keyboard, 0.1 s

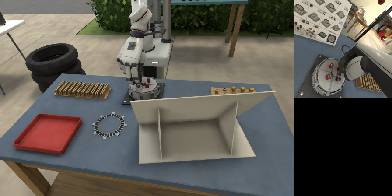R -81 534 787, 0 100 1, -41 1 -91, 9, tips 21 51 176, 34 82 178, 9 81 177, -14 60 79, -31 60 72. Base. Camera 636, -4 64 77, 100 7 0

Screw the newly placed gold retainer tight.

> e7 x9 ring 0 1 0
